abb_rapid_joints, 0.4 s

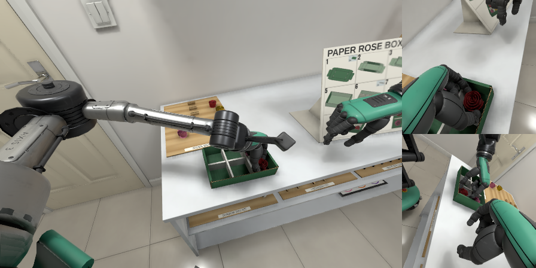R joints 99 43 -80 67 129 -89 -83, 573 -176 876, -5 13 -99, -31 94 14, 25, tips 14 19 125, 15 75 125, 7 43 74, -10 40 66, -22 40 59. L joints 107 44 -102 123 51 -56 86, 491 3 815, -5 -27 -96, -98 21 0, 23, tips 15 -20 124, 15 -71 125, 7 -45 63, -11 -43 56, -22 -41 51. Torso joints 148. Base. Head 23 29. Camera 195 36 1190, 65 34 -68, 38 -92 -10
T_ROB_R: MoveAbsJ [99.2,42.7,-80.2,66.6,128.7,-89.2,-83.4], vmax, fine, tool0;
T_ROB_R: g_MoveTo 25.2;
T_ROB_R: Set_thumb [14.5,18.9,124.5];
T_ROB_R: Set_index [15.0,74.9,125.3];
T_ROB_R: Set_middle [6.5,43.2,74.0];
T_ROB_R: Set_ring [-9.8,40.5,66.2];
T_ROB_R: Set_little [-21.7,39.6,59.0];
T_ROB_L: MoveAbsJ [107.0,44.1,-102.4,123.0,50.7,-55.6,86.3], vmax, fine, tool0;
T_ROB_L: g_MoveTo 22.6;
T_ROB_L: Set_thumb [14.9,-20.1,124.4];
T_ROB_L: Set_index [15.1,-70.9,125.5];
T_ROB_L: Set_middle [6.6,-44.7,63.0];
T_ROB_L: Set_ring [-10.5,-42.7,55.9];
T_ROB_L: Set_little [-21.9,-41.4,50.7];
Set_torso [147.7];
Set_base [0.0,0.0,0.0];
Set_head [23.1,29.2];

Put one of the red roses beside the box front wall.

T_ROB_R: g_MoveTo 25.4;
T_ROB_R: Set_thumb [14.6,18.6,124.5];
T_ROB_R: Set_index [15.0,75.0,125.3];
T_ROB_R: Set_middle [5.7,43.3,74.0];
T_ROB_R: Set_ring [-9.8,40.5,66.3];
T_ROB_R: Set_little [-21.8,39.5,59.1];
T_ROB_L: MoveAbsJ [107.0,44.2,-102.4,123.0,50.7,-55.6,86.3], vmax, fine, tool0;
T_ROB_L: g_MoveTo 27.2;
T_ROB_L: Set_thumb [14.7,-17.0,124.5];
T_ROB_L: Set_index [15.0,-73.2,125.5];
T_ROB_L: Set_middle [6.7,-43.9,63.6];
T_ROB_L: Set_ring [-10.3,-42.7,55.9];
T_ROB_L: Set_little [-21.0,-40.6,51.4];
Set_base [0.0,0.1,0.0];
